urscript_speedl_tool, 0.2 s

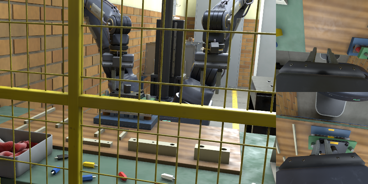R -66 237 1259, 0 100 0, 100 0 -5, 16. L 246 211 1126, 0 100 0, -97 0 26, 37. Base. Camera 376, 1 20 98, 100 -4 0

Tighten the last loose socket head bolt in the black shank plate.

speedl(in_tool([0.000, 0.000, -0.002, 0.00, 0.00, -0.02]), a=5) # right
rq_move(255) # right
speedl(in_tool([0.000, 0.000, 0.000, 0.00, 0.00, 0.00]), a=5) # left
rq_move(170) # left
set_base([0.000, 0.000, 0.00])
